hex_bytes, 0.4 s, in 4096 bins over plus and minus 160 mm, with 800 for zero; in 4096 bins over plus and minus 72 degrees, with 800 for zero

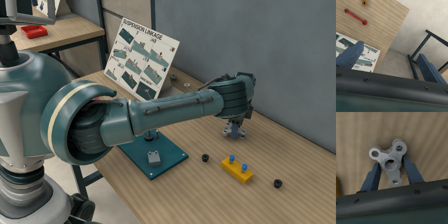R 248 664 795, 0 100 0, 40 0 92, 47. L -496 300 1139, 0 100 0, -80 0 60, 110. Base. Camera 687, 0 59 81, 100 1 0

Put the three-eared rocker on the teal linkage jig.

7FD801816800800800EE8800800800800800800000800800800
